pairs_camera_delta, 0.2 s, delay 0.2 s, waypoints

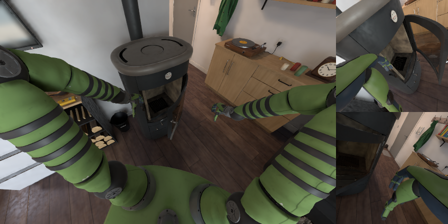R 349 22 843, -5 49 87, 5 -87 49, 65, tips 15 -2 145, 23 77 144, 6 77 144. L -212 -22 787, 0 62 79, -21 77 -60, 118, tips 15 27 141, 23 -110 144, 6 -110 144. Camera 1530, 0 -62 -79

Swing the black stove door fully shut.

R: position x=-48 y=+43 z=+4 rotation rx=+14.5 ry=-12.2 rz=-9.3 grip=-9 thumb thumb_x=+0 thumb_y=+8 thumb_z=+1 index index_x=+0 index_y=-3 index_z=+0 middle middle_x=+0 middle_y=-1 middle_z=+0 | L: rotation rx=+0.1 ry=+0.0 rz=+0.0
